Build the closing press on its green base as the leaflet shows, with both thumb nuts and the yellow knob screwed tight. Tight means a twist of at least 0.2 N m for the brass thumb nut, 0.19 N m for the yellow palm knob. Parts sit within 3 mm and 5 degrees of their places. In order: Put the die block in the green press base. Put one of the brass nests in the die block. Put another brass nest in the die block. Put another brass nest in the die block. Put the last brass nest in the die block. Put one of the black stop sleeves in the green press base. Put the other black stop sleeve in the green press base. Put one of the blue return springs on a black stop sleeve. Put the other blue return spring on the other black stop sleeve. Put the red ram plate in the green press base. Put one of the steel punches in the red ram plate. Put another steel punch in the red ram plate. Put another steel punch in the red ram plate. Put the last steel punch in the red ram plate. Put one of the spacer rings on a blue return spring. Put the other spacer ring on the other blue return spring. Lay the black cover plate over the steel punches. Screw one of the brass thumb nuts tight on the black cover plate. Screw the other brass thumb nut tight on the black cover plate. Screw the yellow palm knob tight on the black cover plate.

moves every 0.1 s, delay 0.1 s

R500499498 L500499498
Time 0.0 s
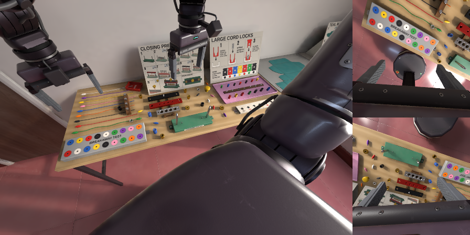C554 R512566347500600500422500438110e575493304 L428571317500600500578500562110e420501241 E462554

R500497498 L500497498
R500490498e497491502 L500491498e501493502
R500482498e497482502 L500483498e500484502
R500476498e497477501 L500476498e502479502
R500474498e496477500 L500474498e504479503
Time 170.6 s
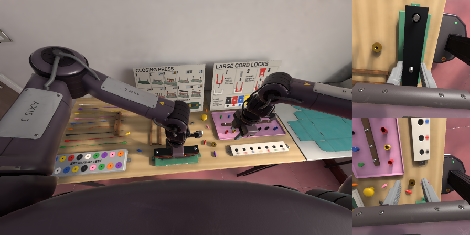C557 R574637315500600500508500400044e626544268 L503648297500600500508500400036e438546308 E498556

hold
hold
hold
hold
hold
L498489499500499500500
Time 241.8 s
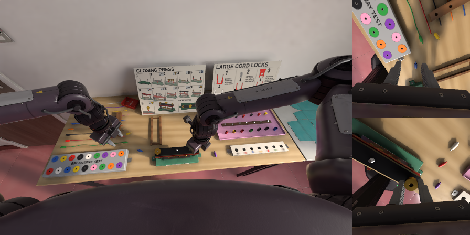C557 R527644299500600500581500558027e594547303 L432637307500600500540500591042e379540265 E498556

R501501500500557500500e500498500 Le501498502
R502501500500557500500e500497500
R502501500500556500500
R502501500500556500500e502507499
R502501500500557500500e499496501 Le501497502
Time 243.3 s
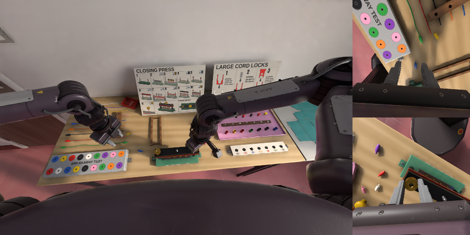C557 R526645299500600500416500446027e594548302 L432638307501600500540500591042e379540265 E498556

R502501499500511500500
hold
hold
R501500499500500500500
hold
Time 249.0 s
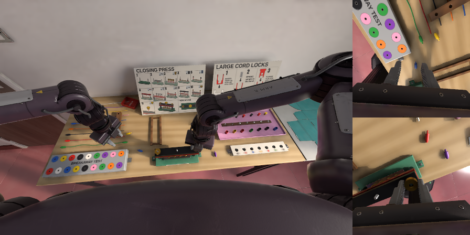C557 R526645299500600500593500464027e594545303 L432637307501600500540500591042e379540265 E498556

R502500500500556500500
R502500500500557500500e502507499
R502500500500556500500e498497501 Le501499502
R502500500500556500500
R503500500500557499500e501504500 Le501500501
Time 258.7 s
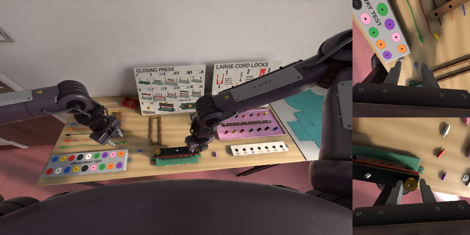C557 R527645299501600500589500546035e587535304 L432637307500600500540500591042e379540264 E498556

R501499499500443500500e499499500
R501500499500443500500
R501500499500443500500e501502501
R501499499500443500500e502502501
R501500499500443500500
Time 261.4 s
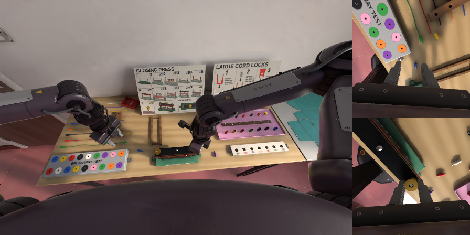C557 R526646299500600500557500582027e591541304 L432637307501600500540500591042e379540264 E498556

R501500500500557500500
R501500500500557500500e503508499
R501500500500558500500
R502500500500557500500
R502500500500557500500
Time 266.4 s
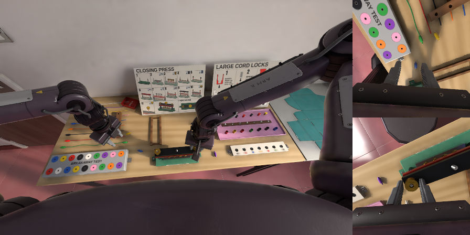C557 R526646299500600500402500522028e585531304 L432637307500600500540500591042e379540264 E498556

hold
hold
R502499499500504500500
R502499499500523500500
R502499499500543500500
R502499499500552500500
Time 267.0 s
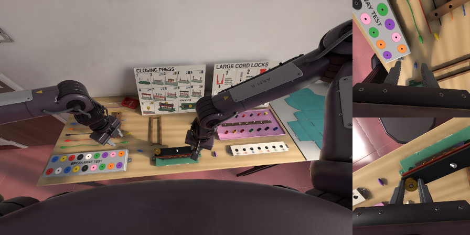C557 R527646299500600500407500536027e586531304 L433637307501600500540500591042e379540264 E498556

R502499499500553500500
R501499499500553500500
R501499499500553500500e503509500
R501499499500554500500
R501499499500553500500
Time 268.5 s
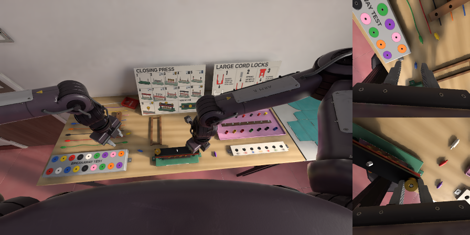C557 R527646299500600500584500554027e593544303 L432638307501600500540500591042e379540265 E498556

R502499500500554500500e502506499
R502499500500554500500
R502499500500554500500
R502499500500552500500
R501500498500484500500e499496501
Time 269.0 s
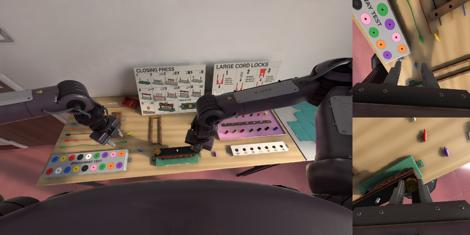C557 R527646299500600500591500458028e595549302 L433637307501600500540500591042e379540264 E498556

hold
hold
hold
hold
R501500497500515500500
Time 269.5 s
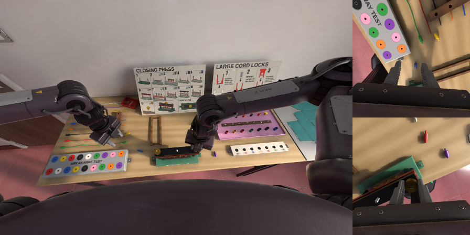C557 R527646299500600500595500470027e594548302 L432637307500600500540500591042e379540264 E498556

R501500497500530500500
R501500498500536500500
R500500498500538500500e499499501 Le501499502
R500500498500539500500e497493502 Le501498502
R500500498500538500500
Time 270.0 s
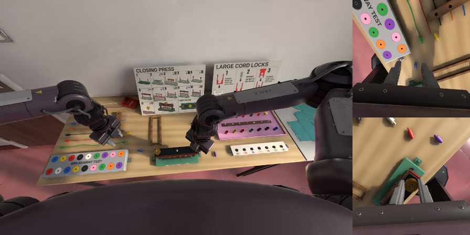C557 R526646299500600500569500428027e594549302 L432637307500600500540500592042e379540264 E498556

R501500499500538500500
R502500499500538500500e503505499 Le501499502
R502500499500538501500e500499500
R501500499500536501515e499493500
R501500499500523500513
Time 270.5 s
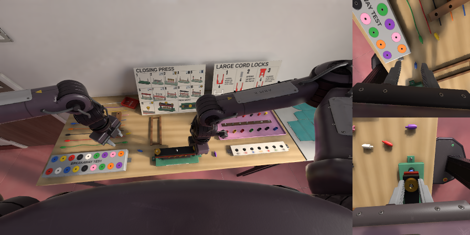C557 R526646299500600500507500400028e595549302 L432637307500600500540500591042e379539264 E498556

hold
hold
R500499499
hold
hold
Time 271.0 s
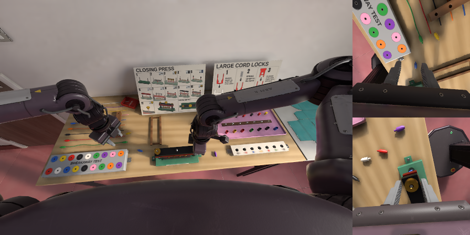C557 R526645299500600500486500401041e594548302 L432637307500600500540500591042e379539264 E498556

hold
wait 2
R501490500500499500500
R502481502500497500500
R504484506500490500500
R505492511500482500516
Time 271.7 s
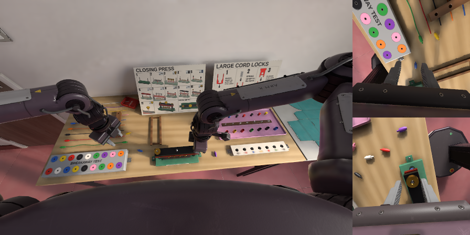C557 R527640300500600500491500400041e595545302 L432637307500600500540500591042e379539264 E498556

R507498517500474500500e503491498
R509502521500469500500 Le500500502
R510504523500466500500
R510505522500466500500
R509505522500466500500
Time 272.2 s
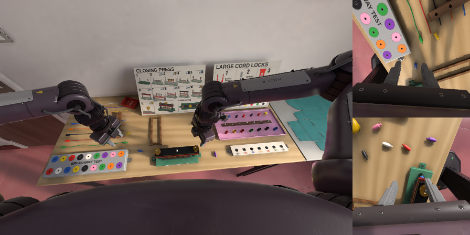C557 R531641311500600500544500410057e597542300 L432638307500600500540500591042e379540264 E498556

R509506522500465500500e497495501
R509506522500465501500e496494501
R509506523501466500500
R510506523501466500500
R509506522500465500500
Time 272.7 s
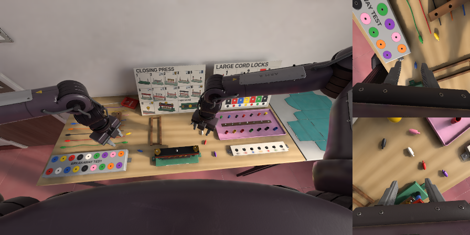C557 R535645324500600500589499455057e596540300 L432637307500600500540500591042e379540264 E498556

R509507522500465500500
R509507523501466501500e490494504
R510506522500466501500e490494504
R509505522500465500500e491503505
R509506522501465500500e495508504
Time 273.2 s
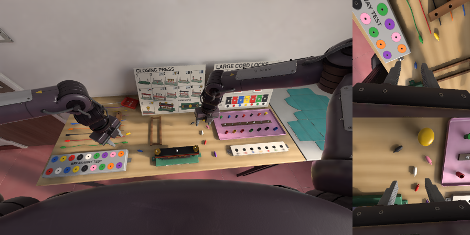C557 R540648335500600499599500513057e592537302 L432637307500600500540500591042e379540264 E498556

R509507522501466500500e495510504
R510507522500466500500e492509505
R509506523500466500500e492509505
R509506522501465500500e492512505
R509506522501466500500e491513505
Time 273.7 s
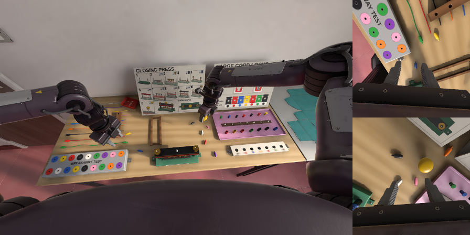C557 R545653349501600500566500575057e589542304 L432637307500600500540500591042e379540264 E498556

R509506520500469500500e491511505
R507505517500473500500e491510505
R505504512500479500500e491509504
R504502508500486500500e494504504
hold
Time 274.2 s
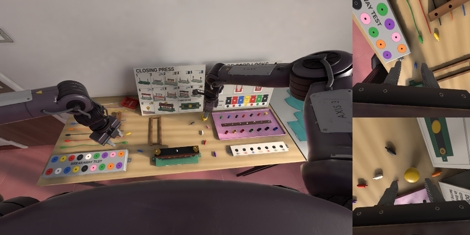C557 R548656359501600500522500598057e585547306 L432637306500600500540500591042e379540264 E498556

R501499500501498500500
hold
hold
R501507498
R500517497
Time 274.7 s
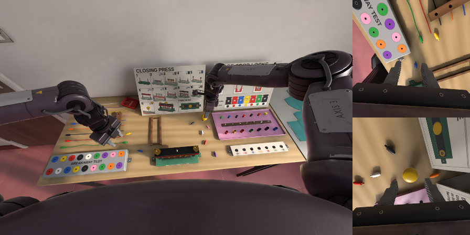C557 R549656360500600500518499598057e585547306 L432638306500600500540500591042e379540264 E498556

R500524498e494523502
R501527499
R501523498
R500516498
R500507498
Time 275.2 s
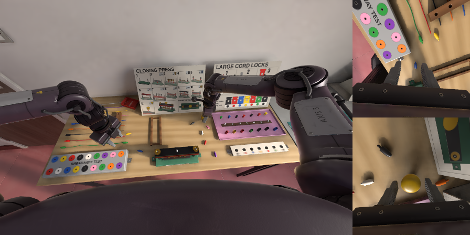C557 R549669359501600500518500598057e582556307 L432638306500600500540500591042e379540264 E498556

hold
R501499499
R501500499500500501460
R501500499500500501460
R501499499500500500460
hold
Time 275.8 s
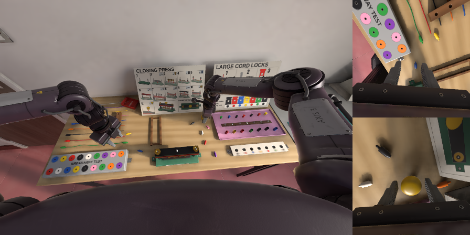C557 R549671359500600500518500598057e582558307 L432638306500600500540500591042e379540264 E498556

R500499498500500500460
R501499498500501500460
hold
R501499499500500500500
hold
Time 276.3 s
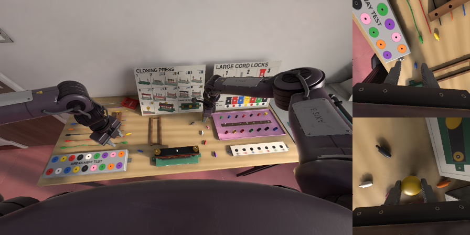C557 R549670359500600500519500598040e582558307 L432638306500600500540500591042e379540264 E498556

hold
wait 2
R500488499
R500475499
R500464498500499500500
R498462494500497500500
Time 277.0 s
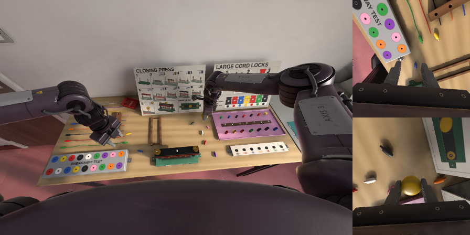C557 R548664359500600500518500598040e584555306 L432638306500600500540500591042e379540264 E498556

R492469487500491500500
R486481477499484500500
R478487467499477500500
R472488461500472500500
R470487457500469500500
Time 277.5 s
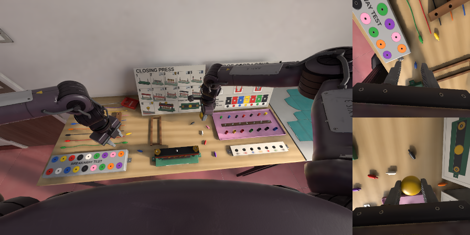C557 R540651348500600500489500599040e588544304 L432638306500600500540500591042e379540264 E498556

R470487456500468500500
R469487455499468500500
R469488455499468500500
R469488456500468500500
R469487456500469500500
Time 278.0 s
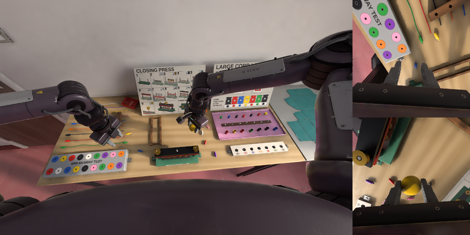C557 R523644324500600500434500575040e585537305 L432638307500600500540500591042e379540264 E498556

R470487456499469500500
R472489457499469500500e473488504
R475491463500473501500
R479495469500478500500
R485500478500484500500
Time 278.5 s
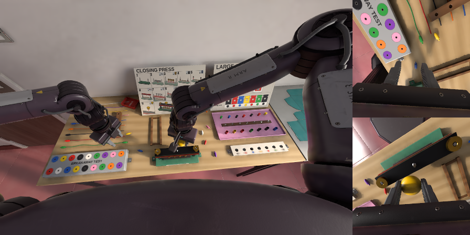C557 R508638303500600501404500529040e572531307 L432638307501600500540500591042e379540265 E498556

R491502485499490500500
R496502492
R500500497500499501500
hold
hold
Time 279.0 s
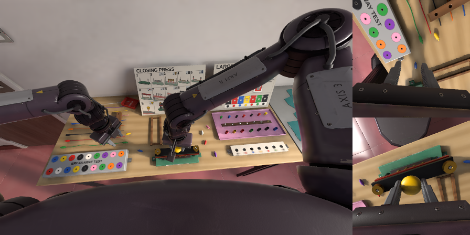C557 R504639297500600500401500516040e566531308 L433638307500600500540500591042e379540265 E498556

hold
R500501500
R500502501
R501503500
R501503499
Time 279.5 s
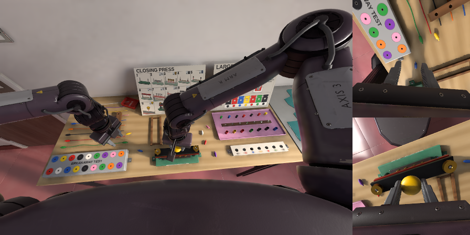C557 R504640298500600500401500516040e566531308 L433638307501600500540500591042e379540264 E498556

R501503499
R501503499
R501504499
R501504499
R501503499
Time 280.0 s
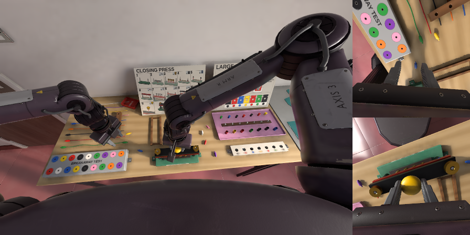C557 R504642298500600500401500516040e565533309 L433638307500600500540500591042e379540265 E498556

R501501500
hold
hold
R501501500500524500500
R502502500500547500500
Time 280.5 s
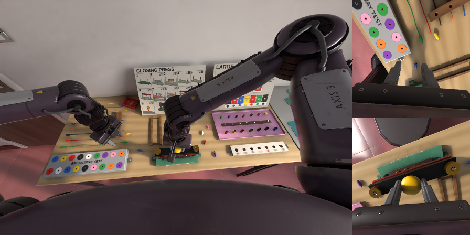C557 R504642298500600500402500520040e565533309 L432638307500600500540500591042e379540265 E498556

R502502500500555500500
R502502499500556500500
R502502499500557500500
R502502499500557500500e504513501
R502502499500556500500
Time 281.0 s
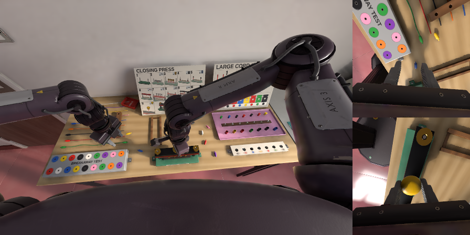C557 R504642297500600500468500595040e569541310 L433638307500600500540500591042e379540265 E498556

R502502498500556500500
R502502498500557500500e499505500
R502502498500557500500e497500500
R501502498500557500500
R501502498500557500500e497500500
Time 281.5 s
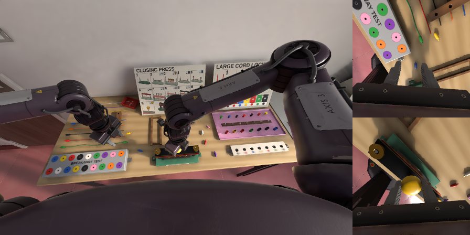C557 R504642297500600500567500575040e570544310 L433637307501600500540500591042e379540265 E498556

R501502498500557500500
R500502498500556500500e501504501
R500502498500556500500e499499501
R500502498500556500500
R500502498500556500500e498500500
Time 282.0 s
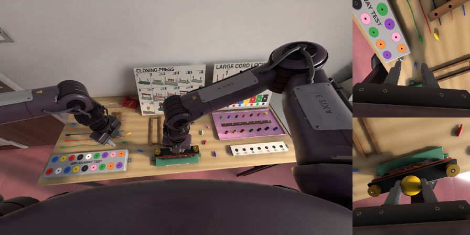C557 R504642297500600500599500489040e569544310 L433637307500600500540500591042e379540265 E498556

R500502499500556500500e498498500
R500502499500556500500e502504501
R500502499500557501500e500501500
R500502499500557501500
R500502500500556500500e500506500
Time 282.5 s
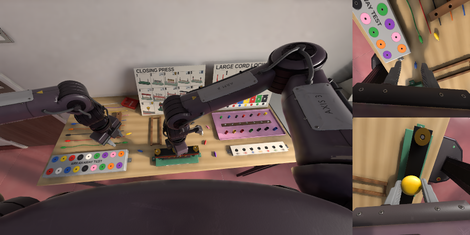C557 R503642297500600500529500404040e569544310 L432638307500600500540500591042e379540265 E498556

R500502500500556500500e497499500
R500502500500556500500
R500502500500556500500e502510500
R500502500500553500515
R500502500501533500510
